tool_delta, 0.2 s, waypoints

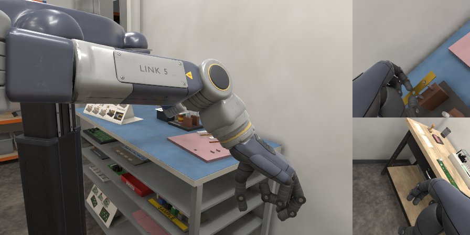R 161 253 377, 0 100 -1, 98 -1 -20, 49, tips 15 14 125, 24 79 126, 6 78 125, -10 40 66, -21 40 60. L 116 326 1448, 10 99 8, -84 13 -53, 4, tips 18 -33 107, 18 -59 108, 6 -45 63, -11 -43 56, -22 -42 51. Base. Camera 428, 1 25 97, 100 -4 0

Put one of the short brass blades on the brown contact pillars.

R500500500500500500501t500500500m500499500r500500500l500500499 L499500502500500500496t500491496i502511494m500500500r500500500l500500500 B500500500
